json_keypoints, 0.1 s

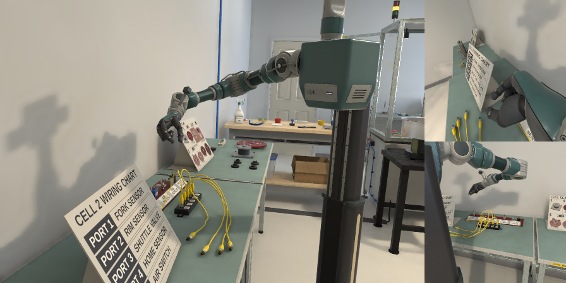R 474 -308 310, -5 74 -67, 100 9 3, 8, tips 16 31 124, 15 63 126, 6 44 74, -10 40 66, -21 39 59. Base. Camera 1013 789 535, -53 -83 -18, -85 53 3
{"arm": {"points": [479.9, -397.0, 389.5, 460.5, -308.8, 309.2, 488.4, -306.4, 310.0], "thumb": [15.7, 30.5, 123.9], "index": [15.2, 63.2, 125.7], "middle": [6.0, 43.9, 74.4], "ring": [-9.8, 40.0, 66.0], "little": [-21.0, 39.0, 59.5]}, "base": [0.0, 0.0, 0.000]}

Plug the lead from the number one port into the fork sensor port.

{"arm": {"points": [480.2, -397.4, 369.6, 460.6, -309.1, 289.4, 488.6, -306.7, 290.2], "thumb": [15.6, 30.3, 123.9], "index": [15.1, 63.0, 125.7], "middle": [5.9, 43.9, 74.6], "ring": [-9.9, 40.1, 65.2], "little": [-20.7, 38.9, 59.5]}, "base": [0.1, -0.1, 0.000]}
